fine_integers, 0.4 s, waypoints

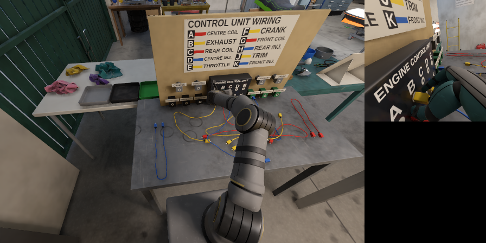R 709 -204 137, 82 -4 -57, -5 -100 0, 19, tips 12 17 104, 13 61 105, 5 36 62. Base. Head -8 49. Camera 17 147 705, 65 -9 -75, -14 -99 0
70863,-20373,13709,27619,-730,14416,1908,1235,1701,10414,1280,6108,10548,528,3629,6201,0,0,0,-1413,8550

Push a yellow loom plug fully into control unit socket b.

70511,-20500,13692,27616,-733,14418,793,1290,2452,10474,1285,5155,10555,526,3638,6221,13,1,3,-1416,8550
